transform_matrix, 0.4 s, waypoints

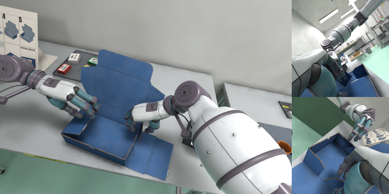R 749 -103 70, 4 9 -100, -31 95 7, 36, tips 21 30 153, 30 86 155, 6 86 154. L 662 80 129, 16 -54 -83, -23 80 -56, 44, tips 21 -26 153, 30 -90 155, 6 -91 154. Base. Camera 454 -207 599, 63 23 -74, 46 -88 13
right matrix: -0.949 -0.311 0.044 0.749 -0.306 0.948 0.089 -0.103 -0.069 0.071 -0.995 0.070; gripper: 0.036; thumb: 0.021 0.030 0.153; index: 0.030 0.086 0.155; middle: 0.006 0.086 0.154
left matrix: -0.960 -0.229 0.159 0.662 -0.279 0.797 -0.535 0.080 -0.004 -0.558 -0.830 0.129; gripper: 0.044; thumb: 0.021 -0.026 0.153; index: 0.030 -0.090 0.155; middle: 0.006 -0.091 0.154
base: 0.000 0.000 0.000

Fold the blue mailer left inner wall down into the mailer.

right matrix: -0.949 -0.311 0.044 0.749 -0.306 0.948 0.089 -0.103 -0.070 0.070 -0.995 0.070; gripper: 0.026; thumb: 0.021 0.035 0.153; index: 0.030 0.080 0.155; middle: 0.006 0.081 0.154
left matrix: -0.960 -0.229 0.160 0.662 -0.279 0.796 -0.537 0.080 -0.004 -0.560 -0.828 0.128; gripper: 0.046; thumb: 0.022 -0.025 0.154
